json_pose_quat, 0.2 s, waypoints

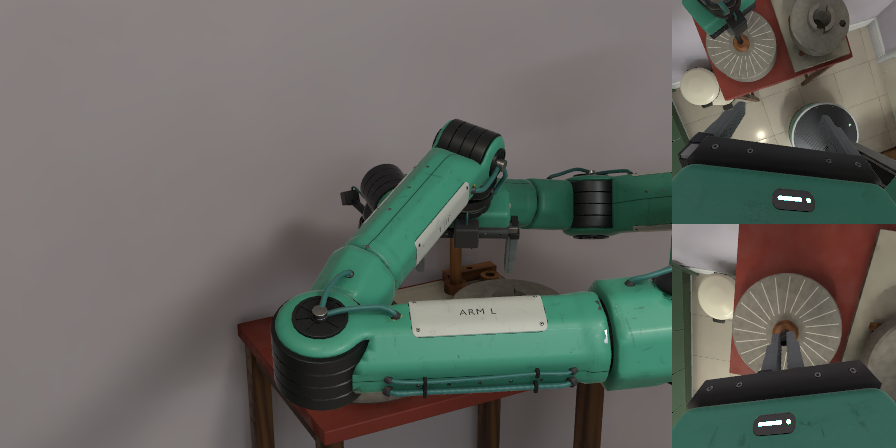R 700 -1 125, 29 -5 -96, -17 -98 0, 9. L 463 84 284, 23 -36 -90, -85 -53 0, 110. Camera -266 1311 921, 57 -73 -38, -80 -60 -3
{"right": {"position": [0.700, -0.001, 0.125], "rotation": [0.012, 0.985, -0.086, 0.146], "gripper": 0.009}, "left": {"position": [0.463, 0.084, 0.284], "rotation": [0.104, 0.854, -0.472, 0.192], "gripper": 0.110}}

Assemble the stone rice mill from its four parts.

{"right": {"position": [0.700, -0.002, 0.120], "rotation": [0.014, 0.985, -0.086, 0.149], "gripper": 0.000}, "left": {"rotation": [0.103, 0.854, -0.473, 0.192]}}
